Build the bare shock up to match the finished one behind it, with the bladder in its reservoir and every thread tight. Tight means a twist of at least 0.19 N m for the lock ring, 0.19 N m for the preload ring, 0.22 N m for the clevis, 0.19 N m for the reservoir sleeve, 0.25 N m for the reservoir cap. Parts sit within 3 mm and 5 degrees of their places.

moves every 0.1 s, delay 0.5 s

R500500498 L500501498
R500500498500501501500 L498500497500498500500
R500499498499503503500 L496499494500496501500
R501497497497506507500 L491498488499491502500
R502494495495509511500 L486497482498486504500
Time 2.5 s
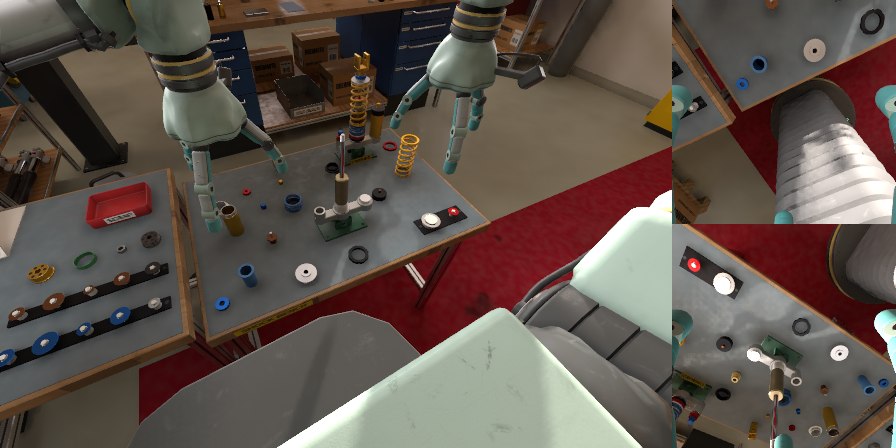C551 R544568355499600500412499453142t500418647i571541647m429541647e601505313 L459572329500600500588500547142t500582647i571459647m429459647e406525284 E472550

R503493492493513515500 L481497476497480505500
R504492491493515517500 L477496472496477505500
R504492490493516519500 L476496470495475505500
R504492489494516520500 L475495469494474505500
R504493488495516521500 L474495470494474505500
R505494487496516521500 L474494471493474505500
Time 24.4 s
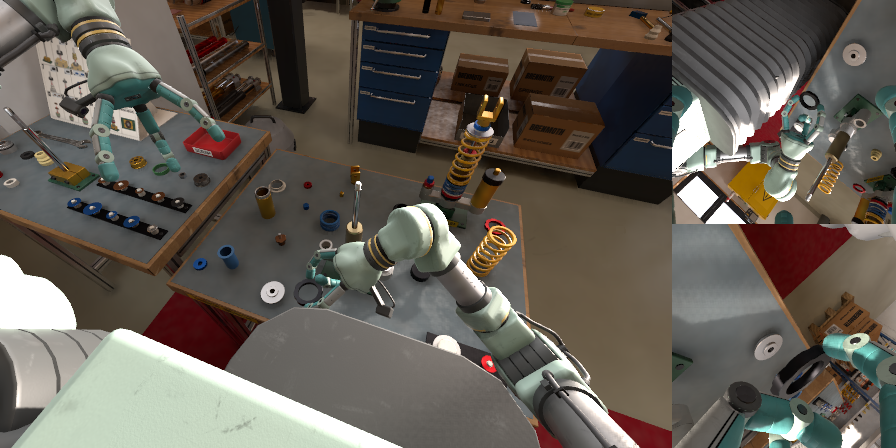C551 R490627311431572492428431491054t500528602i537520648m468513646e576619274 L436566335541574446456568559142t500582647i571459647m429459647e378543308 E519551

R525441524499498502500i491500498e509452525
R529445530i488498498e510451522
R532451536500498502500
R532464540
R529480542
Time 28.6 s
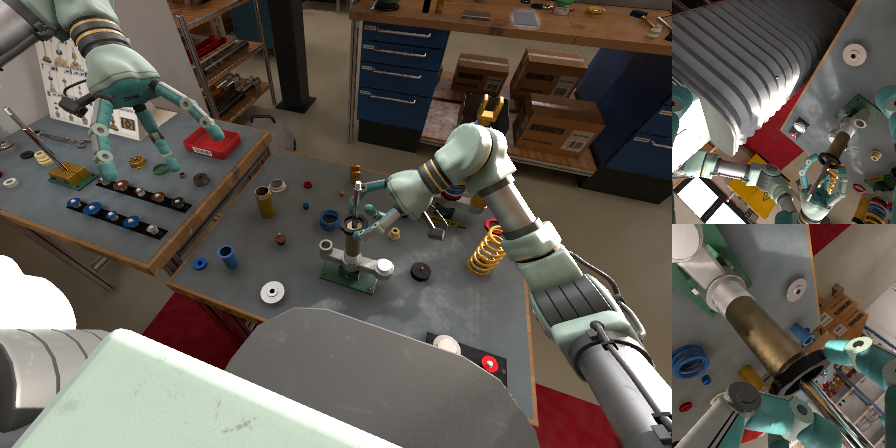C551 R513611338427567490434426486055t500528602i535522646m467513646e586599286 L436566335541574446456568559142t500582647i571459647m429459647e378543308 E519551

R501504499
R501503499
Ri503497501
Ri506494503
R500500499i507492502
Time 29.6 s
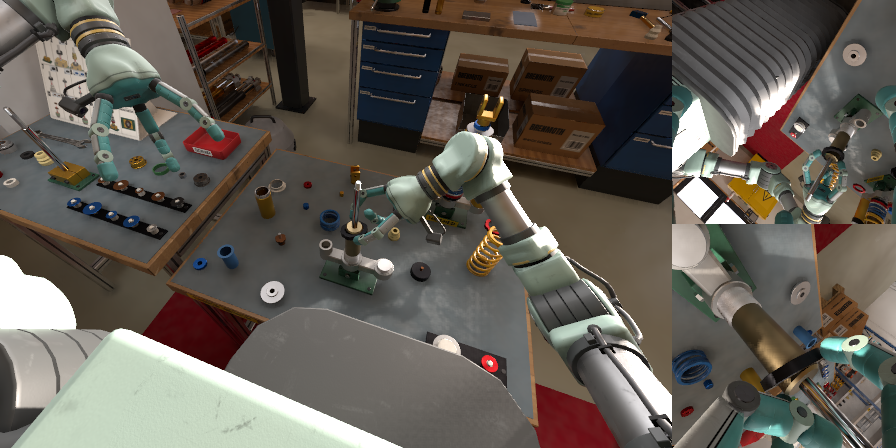C551 R513614338427567490434426486050t500528602i536518647m474513645e586601285 L436566335541574446456568559142t500582647i571459647m429459647e378543308 E519551

Ri509507499m487509502
Rm488509502
Rm490507500
hold
hold
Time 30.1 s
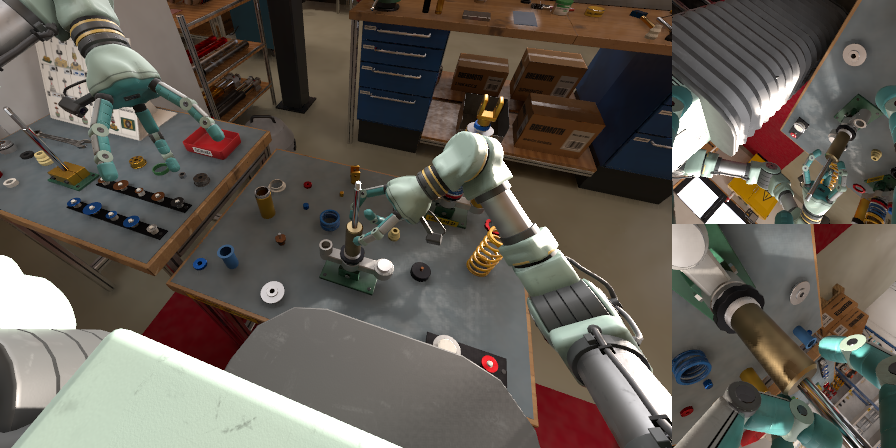C551 R513614338427567490434426486052t500528602i536520647m472515645e586601285 L436566335541574446456568559142t500582647i571459647m429459647e378543308 E519551

hold
hold
hold
hold
hold
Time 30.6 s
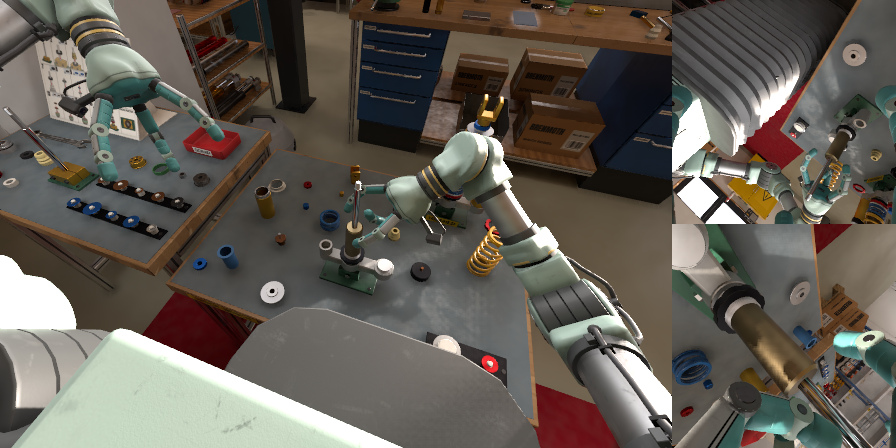C551 R513614338427567490434426486071t500528602i544525646m456525646e586601285 L436566335541574446456568559142t500582647i571459647m429459647e378543308 E519551

R506499500
R514497501
R529493503
R540491503
R546491501501500495500
R544494494501501490500
R535499483502502483500
R525504472502503479500
R512510463503503476500
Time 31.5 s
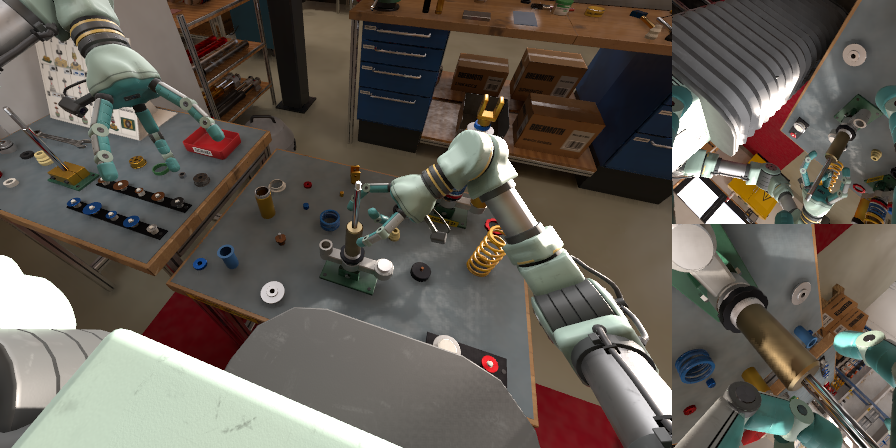C551 R517613339427567490434426486071t500528602i544525646m456525646e590599285 L436566335541574446456568559142t500582647i571459647m429459647e378543308 E519551

R502514459503503475500
R492518456502503474500
R486520456502503474500e494494508
R479524456502503474500e486491515
R474527457502503474500e479486522
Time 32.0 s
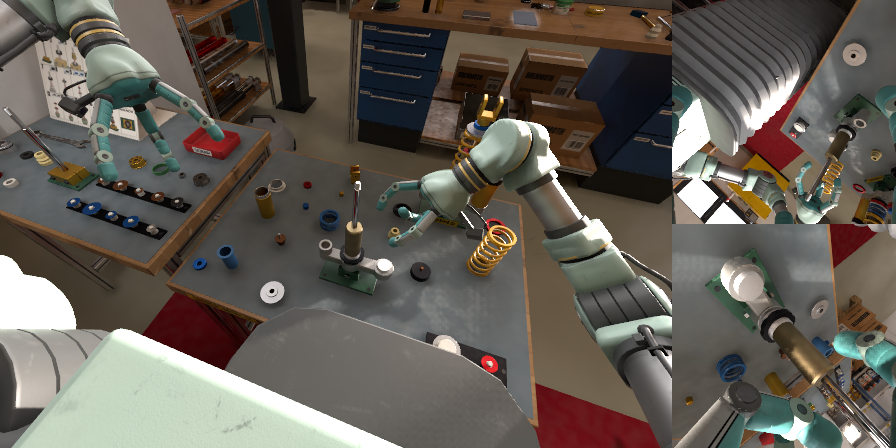C551 R532612335439579493422439486071t500528602i544525646m456526646e600593281 L436566335541574446456568559142t500582647i571459647m429459647e378543308 E519551

R470529459502503475500e472478529
R469530463501503476500e466474533
R474528471501502480500e466475530
R482524480501501485500e471480523
R491516489500501491500e482487514
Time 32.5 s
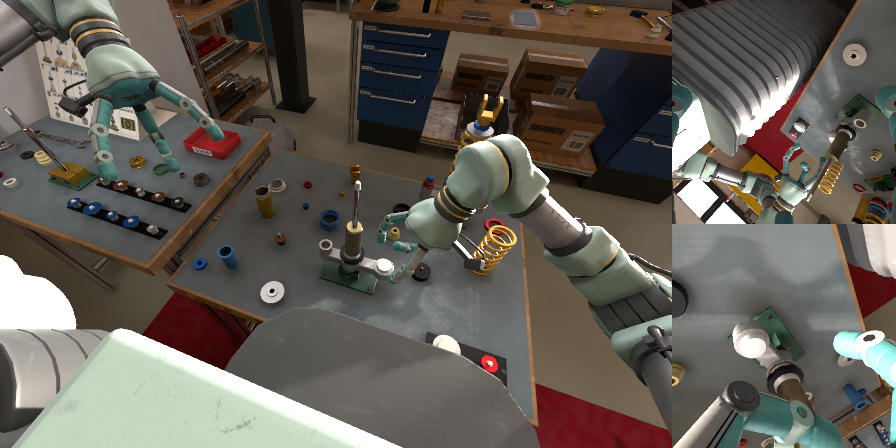C551 R528620319469595498406469488071t500528602i544525646m456526646e599590284 L436566335541574446456568559142t500582647i571459647m429459647e378543308 E519551

Re491493507
hold
hold
hold
hold
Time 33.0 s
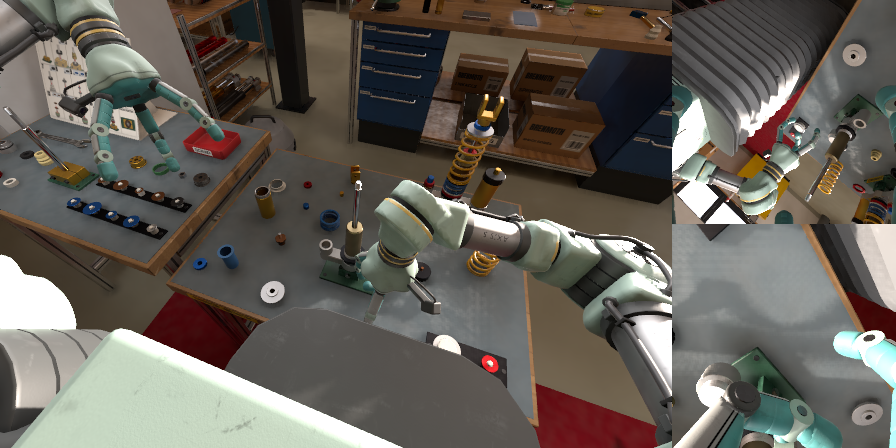C551 R519630307497600500400497491071t500528602i544525646m456526646e588583294 L436566335541574446456568559142t500582647i571459647m429459647e378543308 E519551

Rt500475530i489494500m511493500
R500501499t500437544i496498500m504497500
Rt500425537i505503500m495503500
Rt500438516i516509500m484510500
Rt500456502i522512500m478513500
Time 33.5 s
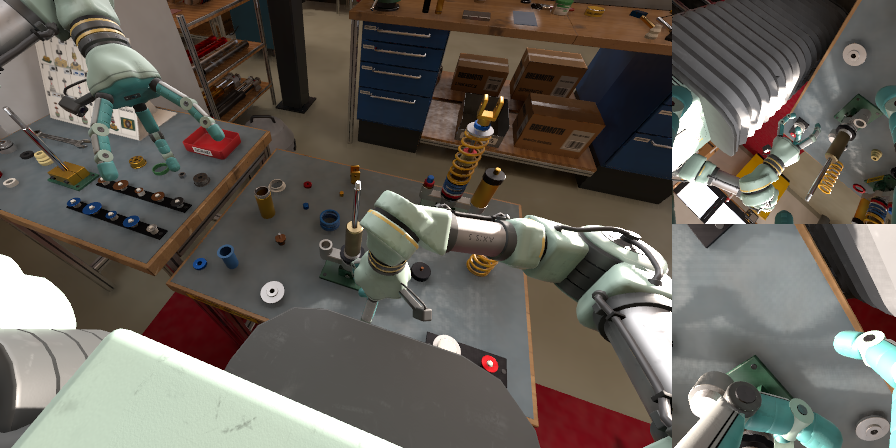C551 R519631306499600500400499491071t500528602i544525646m456526646e587582294 L436566335541574446456568559142t500582647i571459647m429459647e378543308 E519551

Rt500465500i523513500m477513500
Ri519511500m482510500
hold
Rt500494499m496502499
hold
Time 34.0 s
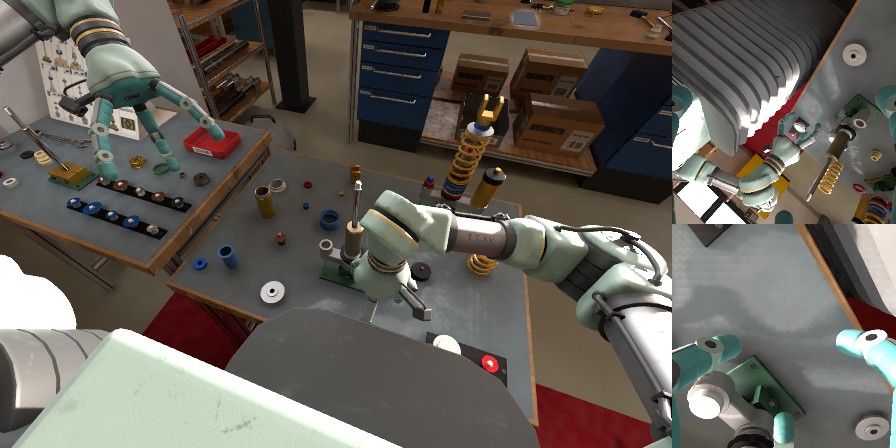C551 R519632306499600500400499491103t500443647i552530647m447531647e587582294 L436566335541574446456568559142t500582647i571459647m429459647e378543308 E519551

Rt500499500
Ri499500500
R500504499
R501511501e501498500
R501517503e501498500
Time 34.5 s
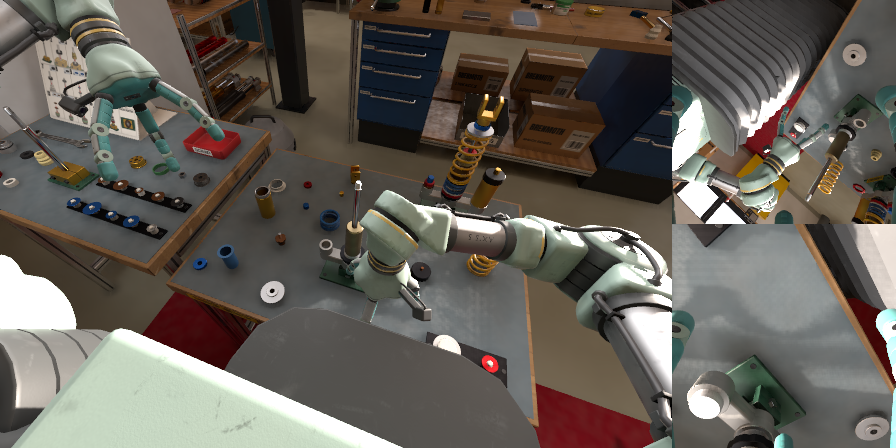C551 R519632306499600500400499491142t500417646i572541647m429541647e587582294 L436566335541574446456568559142t500582647i571459647m429459647e378543308 E519551

R502518505
R502514512
R502508521
R499503526
R496502523
R493502518
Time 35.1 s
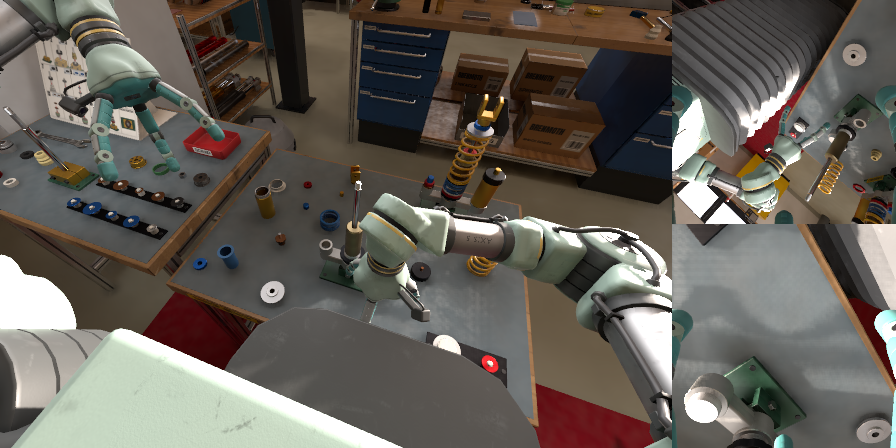C551 R519635307499600500400499491142t500418647i571541647m429541646e588582294 L436566335541574446456568559142t500582647i571459647m429459647e378543308 E519551

R492503515m492500498
R494503514m489501497
R496502514m487500497
R491501511m486498497
R478499504m486495497
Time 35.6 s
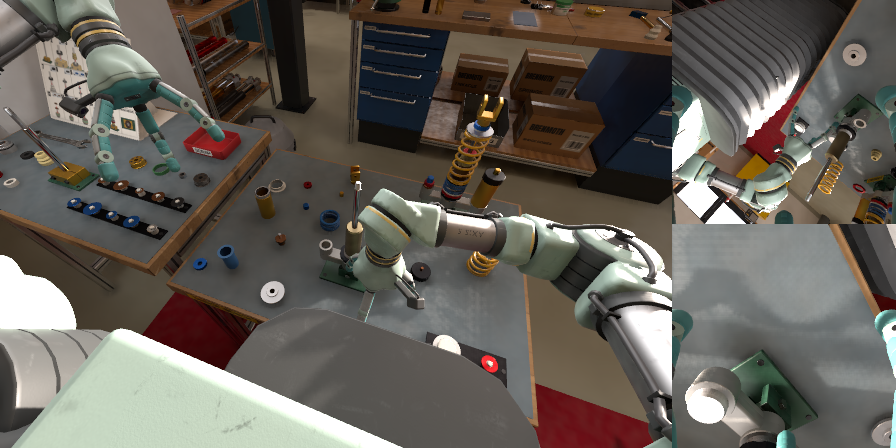C551 R518637314499600499400499490142t500418647i571541647m438542649e585582296 L436566335541574446456568559142t500582647i571459647m429459647e378543308 E519551

R477498491m488492497
R487496473m492493498
R507495461m500496501
R529494459m505499502
R545495470m506500502
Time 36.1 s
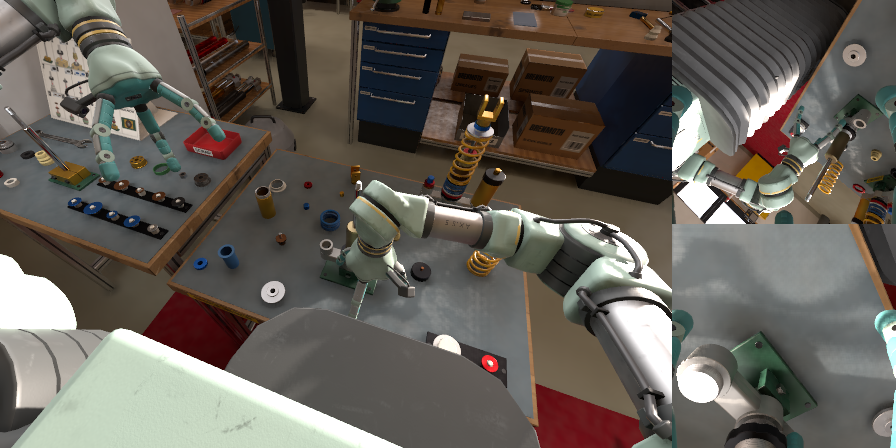C551 R515638319499600499401499489142t500418647i571541647m432549646e581581298 L436566335541574446456568559142t500582647i571459647m429459647e379543309 E519551

R555496487500500500500
R555498507
R550500526
R537502540
R521504551
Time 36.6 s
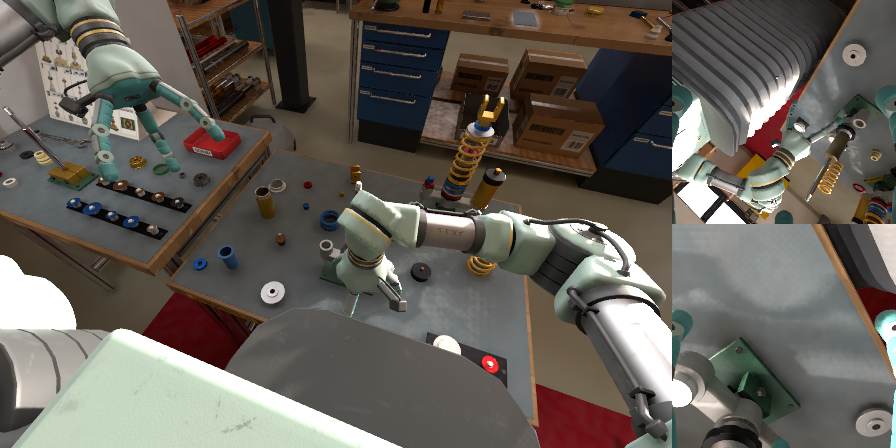C551 R513636310499600500400499491142t500418647i571541647m424540646e582582297 L436566335541574446456568559142t500582647i571459647m429459647e378543308 E519551

R501506554
R481509551
R470509533
R468507505
R477504484
